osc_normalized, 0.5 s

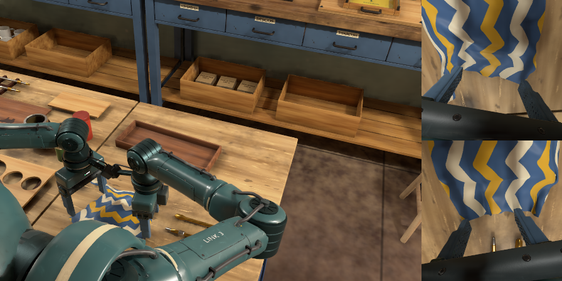R 434 -88 23, 0 0 -100, 98 19 0, 69. L 436 88 26, 0 0 -100, -95 32 0, 89. Base. Camera -148 -415 816, 74 23 -63, 33 -94 4

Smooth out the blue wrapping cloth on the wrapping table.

[0.008, 0.007, -0.018, -0.011, 0.009, 0.000, -0.25, 0.000, 0.000, -0.042, 0.000, 0.000, 0.000, -0.62, 0.000, 0.000, 0.000]
